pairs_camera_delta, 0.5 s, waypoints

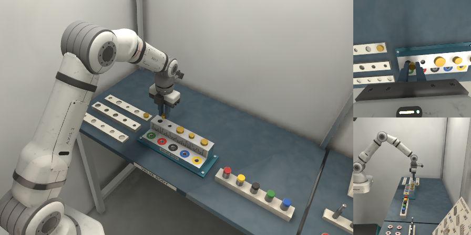R -50 -14 1094, -5 73 68, 83 41 -38, 17. Base. Camera 850, 5 -74 -67

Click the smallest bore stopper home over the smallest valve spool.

position x=+24 y=+25 z=-8 rotation rx=-0.1 ry=-0.5 rz=-0.2 grip=-17 | base forward=+0 left=+0 turn_left=+0.0
